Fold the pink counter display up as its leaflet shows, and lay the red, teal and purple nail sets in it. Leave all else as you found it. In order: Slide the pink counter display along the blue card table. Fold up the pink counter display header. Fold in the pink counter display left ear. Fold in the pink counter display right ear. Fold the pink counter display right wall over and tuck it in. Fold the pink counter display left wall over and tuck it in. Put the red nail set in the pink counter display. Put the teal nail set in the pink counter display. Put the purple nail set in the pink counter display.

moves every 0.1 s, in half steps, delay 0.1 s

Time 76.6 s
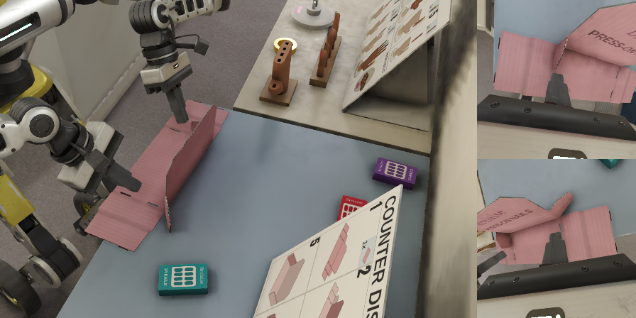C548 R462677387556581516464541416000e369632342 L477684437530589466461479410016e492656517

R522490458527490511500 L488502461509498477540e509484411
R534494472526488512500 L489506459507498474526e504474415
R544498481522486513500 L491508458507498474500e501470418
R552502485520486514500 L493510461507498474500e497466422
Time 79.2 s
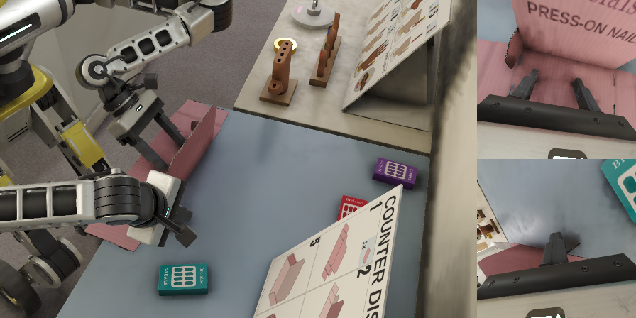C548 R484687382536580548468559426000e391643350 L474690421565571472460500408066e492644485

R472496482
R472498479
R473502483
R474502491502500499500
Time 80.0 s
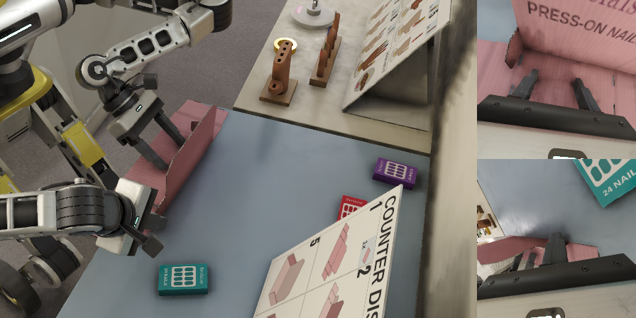C548 R472687378539579548468560427000e378644344 L474690421565570472460500408066e492644485

R483502504
R482500507502500499500
R481502511502502496500
R479502515500504494500
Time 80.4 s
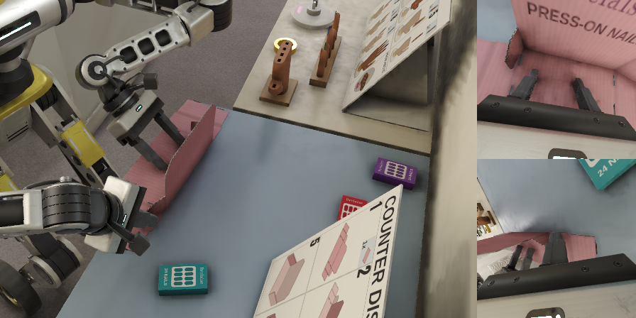C548 R468687379540578549469562428000e373643343 L474690421565570472460500408066e492644485

R481502521499506493500
R485502526499506493500 L500516500
R492500531501506492500
R497500531501506492500
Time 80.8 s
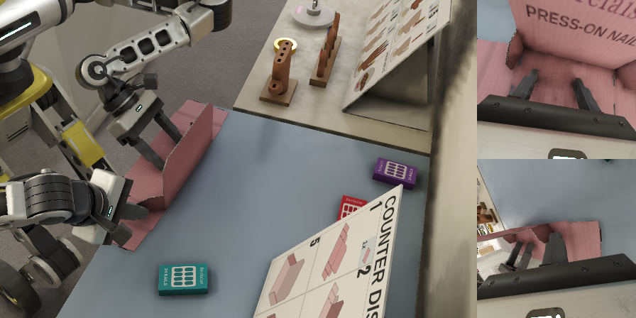C548 R464687384547575546469563429000e368643342 L474690421565571472460500408066e492644485

R503500531499506493500
R507502530498506491500
R512504527499508490500
R512504521501508492500
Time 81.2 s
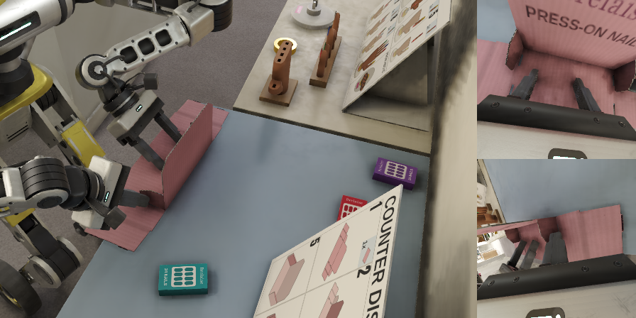C548 R465687391554572543470564430000e368643342 L474690421565571472460500408066e492644485

R514504517499506493500
R517504517499506493500e511492501
R519502513499506493500
R521502509500504494500
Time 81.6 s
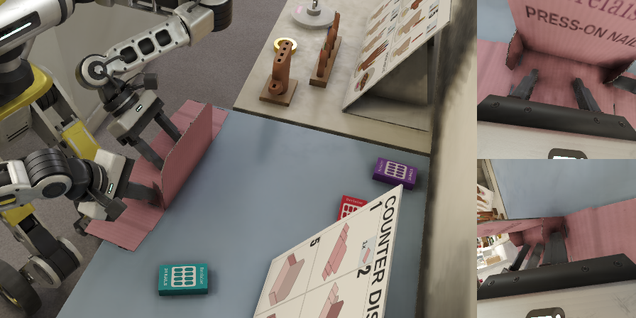C548 R468688395561569540470566431000e370642342 L474690421565571472460500408066e492644485

R519502507500504494500
R518502506
R515502503
R513500500
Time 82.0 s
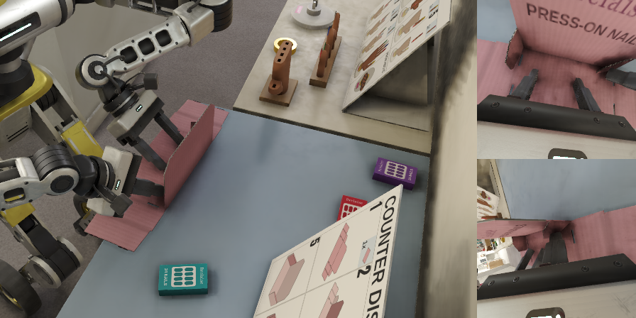C548 R472688397564567538471567432000e373643343 L474690421565571472460500408066e492644485

R509500498
hold
R496500498
R487500498
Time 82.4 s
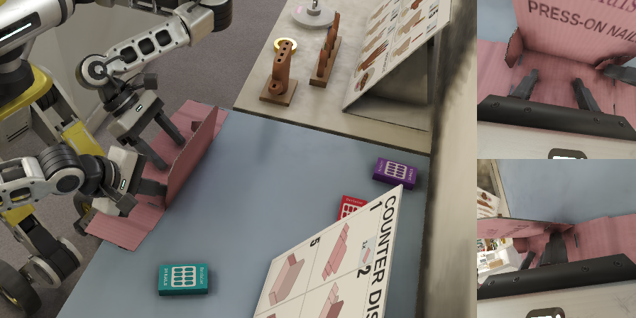C548 R473688397564567538471567432000e374643343 L474690421565571472460500408066e492644485

R479500494
R475502489501498502500 L500518500
R473502486505496503500
R475502482505496503500
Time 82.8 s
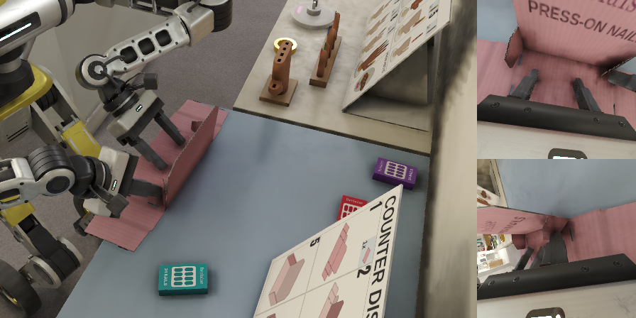C548 R468687395563567539471567432000e368643342 L474690421565571472460500408066e492644485

R479500478503496503500
R484500474503496503500
R487502469504496505500
R492502465504496505500
